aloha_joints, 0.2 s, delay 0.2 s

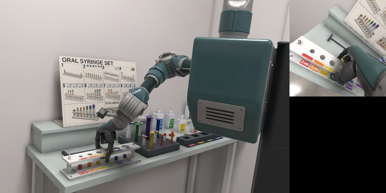R joints 91 28 -121 122 -142 80 -54, 465 -31 61, 3 6 -100, 96 -28 1, 32, tips 15 15 124, 15 78 125, 6 45 63, -10 43 56, -22 42 51. Torso joints 754. Base. Camera -87 645 411, 50 -85 -15, -85 -52 10
[1.595, 0.487, -2.115, 2.125, -2.483, 1.400, -0.939, 0.33, 0.015, 0.015, 0.124, 0.015, 0.078, 0.125, 0.006, 0.045, 0.063, -0.010, 0.043, 0.056, -0.022, 0.042, 0.051, 0.754, 0.000, 0.000, 0.000]

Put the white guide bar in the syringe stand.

[1.590, 0.489, -2.119, 2.129, -2.493, 1.402, -0.933, 0.18, 0.015, 0.031, 0.122, 0.017, 0.061, 0.122, 0.006, 0.045, 0.063, -0.010, 0.043, 0.056, -0.022, 0.042, 0.051, 0.754, 0.000, 0.000, 0.000]
